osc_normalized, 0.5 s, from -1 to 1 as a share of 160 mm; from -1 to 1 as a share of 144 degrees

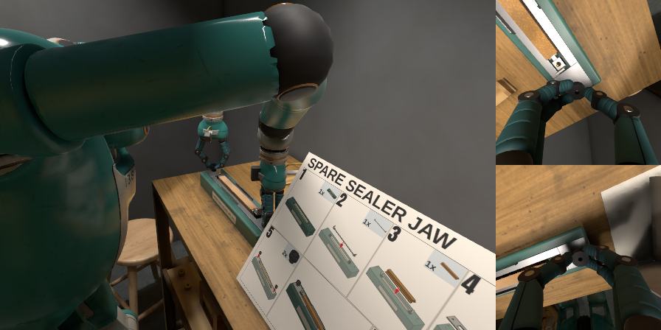R 439 -63 76, 0 0 -100, -15 -99 0, 13, tips 0 -15 144, 12 15 146, -12 16 146. L 380 247 78, 1 0 -100, -89 46 -1, 13, tips 0 16 144, 12 -15 145, -12 -13 145. Base. Camera 182 -606 486, 31 85 -42, 94 -32 5

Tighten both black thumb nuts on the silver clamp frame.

[0.001, -0.002, 0.036, -0.001, 0.001, 0.083, 0.74, 0.000, -0.226, 0.137, 0.000, 0.182, 0.089, 0.000, 0.187, 0.089, -0.001, 0.001, 0.046, 0.000, 0.000, 0.085, 0.74, 0.000, 0.196, 0.100, 0.000, -0.157, 0.066, 0.000, -0.155, 0.069, 0.000, 0.000, 0.000]
